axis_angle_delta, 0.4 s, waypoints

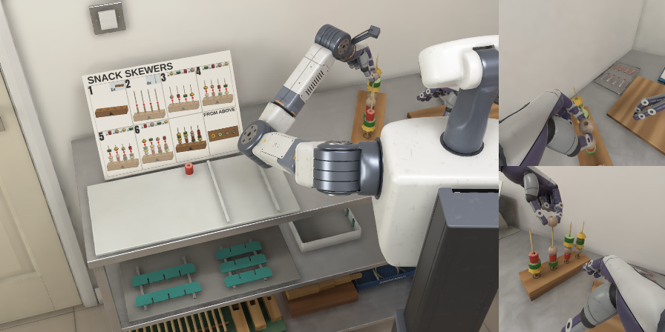R 535 -93 153, -3 48 -88, 94 32 14, 96, tips 15 -12 123, 21 106 124, 4 106 125, -13 107 122, -28 104 102. L 609 74 227, -9 -49 -86, -98 19 0, 11, tips 15 -29 124, 15 -66 125, 7 -44 67, -10 -41 60, -21 -40 54. Base. Camera -840 372 1261, 72 3 -69, 2 -100 -1

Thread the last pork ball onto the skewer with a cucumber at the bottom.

right position: 0.0 0.0 0.0
left position: 0.0 0.1 -1.2; gripper: 0.0; thumb: 0.1 -0.5 -0.1; index: 0.1 0.5 -0.1; middle: 0.0 0.0 0.0; ring: 0.0 0.0 0.1; little: 0.0 0.0 0.0
base: 0.0 0.0 0.0
